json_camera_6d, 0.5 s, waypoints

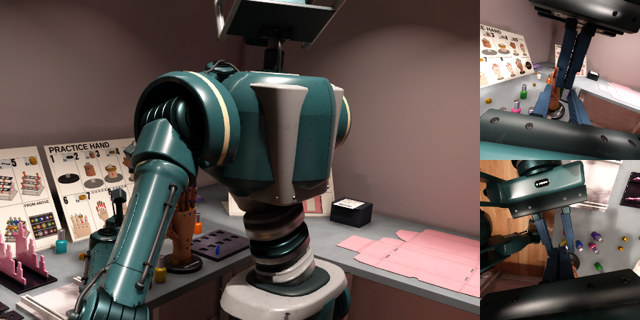R -193 103 1080, -8 98 18, -96 -12 24, 2. L -195 133 1087, 26 -16 95, 96 11 -24, 30. Base. Camera 527, 7 -98 -18
{"right": {"position": [-0.193, 0.103, 1.080], "rotation": [-0.254, 0.160, -0.954, -0.964, -0.119, 0.237], "gripper": 0.002}, "left": {"position": [-0.195, 0.133, 1.087], "rotation": [0.068, -0.981, -0.180, 0.964, 0.111, -0.243], "gripper": 0.030}, "base": [0.000, 0.000, 0.000]}

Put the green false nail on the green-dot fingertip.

{"right": {"position": [-0.185, 0.063, 1.083], "rotation": [-0.250, 0.161, -0.955, -0.965, -0.124, 0.232], "gripper": 0.008}, "left": {"position": [-0.195, 0.133, 1.087], "rotation": [0.071, -0.981, -0.180, 0.964, 0.114, -0.242], "gripper": 0.029}, "base": [0.000, 0.000, 0.000]}
